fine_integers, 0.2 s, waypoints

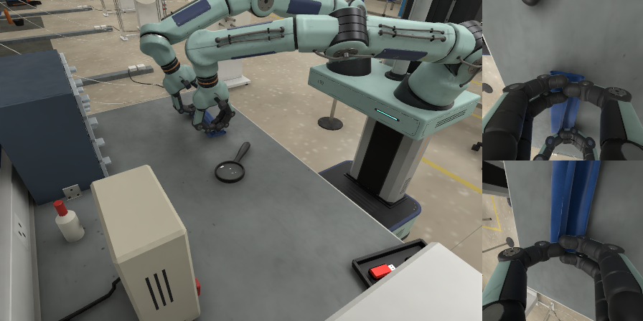R 678 -294 21, -40 2 -91, 91 -3 -40, 0, tips 0 -8 158, 15 4 159, -15 6 159. L 682 -140 20, -16 -13 -98, 98 6 -17, 0, tips 0 12 157, 15 -1 159, -15 -2 159. Camera 1046 613 532, -41 -67 -61, -85 52 1
67821,-29435,2089,-20177,-19578,4102,0,0,-762,15845,1517,352,15920,-1517,571,15900,68154,-13986,2044,-21054,-22700,3103,0,0,1165,15735,1517,-107,15911,-1517,-226,15950

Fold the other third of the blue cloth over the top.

68477,-29453,1963,-20287,-19527,3978,46,0,910,14610,1517,-963,15067,-1517,-661,15118,68826,-14025,1921,-21153,-22953,3032,0,0,-361,14722,1517,1136,15071,-1517,1156,15058
